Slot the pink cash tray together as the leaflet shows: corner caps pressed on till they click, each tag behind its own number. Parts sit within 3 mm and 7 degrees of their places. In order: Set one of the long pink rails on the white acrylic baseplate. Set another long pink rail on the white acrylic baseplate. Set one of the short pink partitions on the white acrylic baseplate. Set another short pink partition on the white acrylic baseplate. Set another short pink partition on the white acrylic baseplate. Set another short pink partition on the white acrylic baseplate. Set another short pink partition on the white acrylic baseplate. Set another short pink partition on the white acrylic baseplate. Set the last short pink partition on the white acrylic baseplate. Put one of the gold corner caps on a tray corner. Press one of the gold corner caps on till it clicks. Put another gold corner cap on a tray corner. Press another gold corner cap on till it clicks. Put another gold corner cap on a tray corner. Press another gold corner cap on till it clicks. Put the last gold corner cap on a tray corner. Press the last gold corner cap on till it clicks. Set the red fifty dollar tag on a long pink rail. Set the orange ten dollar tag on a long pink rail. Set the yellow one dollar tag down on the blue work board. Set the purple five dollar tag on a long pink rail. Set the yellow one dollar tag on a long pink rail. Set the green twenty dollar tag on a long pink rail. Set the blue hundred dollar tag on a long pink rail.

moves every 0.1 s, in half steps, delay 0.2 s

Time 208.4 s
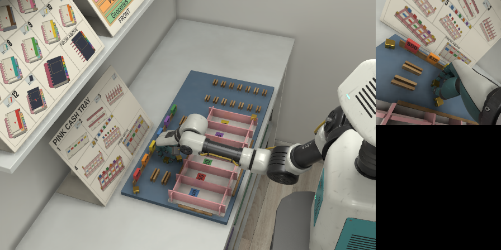C545 R474809519497600502411497545006t515531625i516562626m507544572r490540564l479539558e567763470

Rm500500497r500500497l500500498
Rt501514496i502486495m500500497r500500497l500500498
R501494499
R501478499m500500497r500501497l500501498
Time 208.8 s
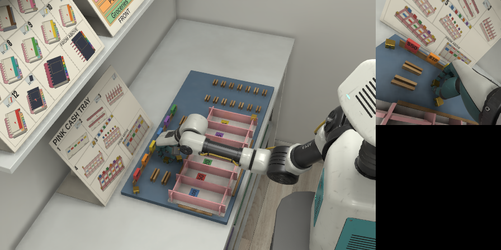C545 R474809519497600502411497545006t515532625i515562626m507544568r490540560l479540555e567763470

R504456502500498500500
R515438516m500500497l500501498
R530432535500498500500
R544444555499498501500m500501498r500501499l500501499
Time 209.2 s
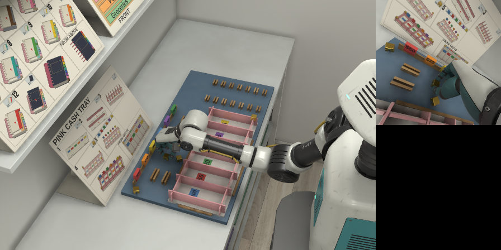C545 R474804520497600502410497544006t515532625i515561626m507544565r490541557l478541552e568762471

R553464568499496501500
R559480576500496500500
R560488578500496500500r499502499
R562494577500496500500
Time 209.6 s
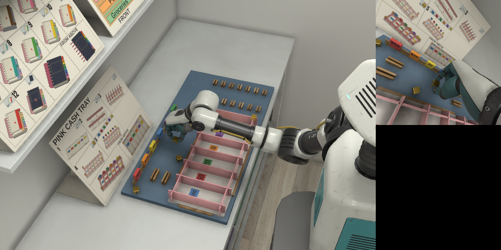C545 R484794533497600501409496542006t515532625i515561626m507545562r490542556l478542551e577757483

R563496578500496500500
R559496576500496500500
R559496576500496500500
R562496577500496500500
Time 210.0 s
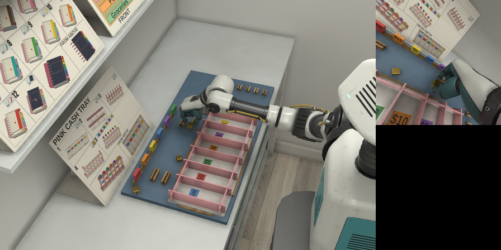C545 R497794550497600501408497539006t515532625i515561626m507545562r489543555l478542551e588747496

R559496576500496500500
R558498572
R552502566501498501500
R538506549501496501500
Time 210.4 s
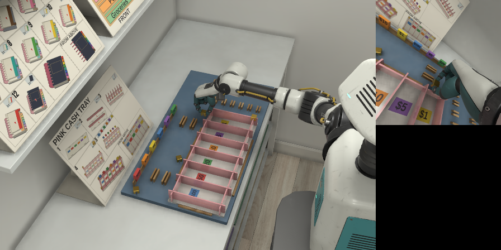C545 R510794567497600500407497537006t515532625i515561626m507545562r489543555l478542551e593737504

R526508530
R512504510
hold
R502496496
